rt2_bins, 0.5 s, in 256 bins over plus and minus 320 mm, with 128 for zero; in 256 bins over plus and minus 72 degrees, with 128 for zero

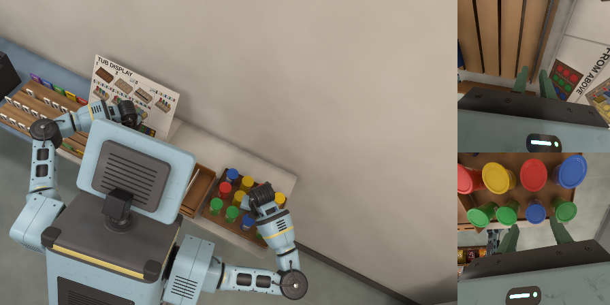R 360 -402 1001, 0 0 -100, 0 -100 0, 63. L 568 201 912, 0 0 -100, 99 -16 0, 24. Base. Camera -170 -263 2335, 50 2 -86, 28 -95 14

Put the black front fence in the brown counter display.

0 128 128 128 128 128 128 109 129 128 117 128 128 128 254 128 128 128
